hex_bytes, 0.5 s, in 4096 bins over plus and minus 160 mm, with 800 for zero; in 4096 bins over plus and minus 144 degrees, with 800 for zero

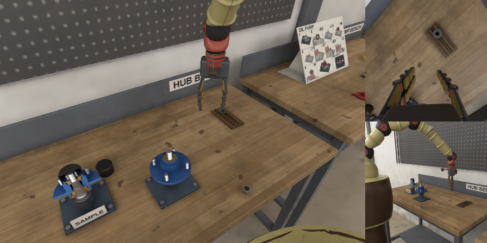R 98 458 683, -1 100 -1, 99 1 -15, 63. Base. Camera 595, -1 62 79, 100 2 0

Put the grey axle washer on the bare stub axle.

CF59D7A127FF80487C851800800800
